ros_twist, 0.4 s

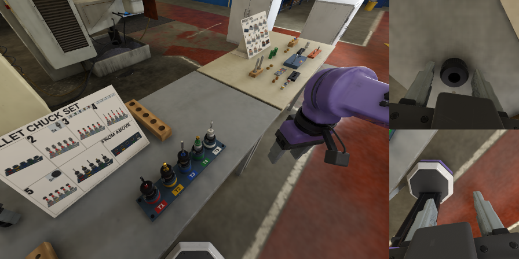R 356 -247 1104, 1 0 -100, 19 -98 0, 59. L 247 638 883, 0 0 -100, 3 -100 0, 60. Base. Head 0 49. Camera 128 0 1470, 66 0 -75, 0 -100 0

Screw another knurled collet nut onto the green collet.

right_twist: {linear: {x: 0.000, y: 0.000, z: 0.000}, angular: {x: 0.00, y: 0.00, z: 0.00}}
right_gripper: {position: 0.059}
left_twist: {linear: {x: 0.000, y: 0.001, z: -0.003}, angular: {x: 0.00, y: 0.00, z: 0.00}}
left_gripper: {position: 0.058}
cmd_vel: {linear: {x: 0.000, y: 0.000}, angular: {z: 0.000}}
head: {pan: 0.00, tilt: 0.00}
